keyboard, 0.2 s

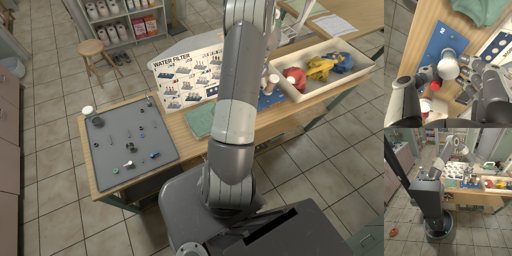R 306 729 681, -1 100 0, -79 -1 62, 54, tips 0 -37 176, 30 33 178, 0 40 178, -30 31 178. Base. Head -26 60. Camera 894, 0 87 50, 100 0 0

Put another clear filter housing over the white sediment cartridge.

> e25 x15
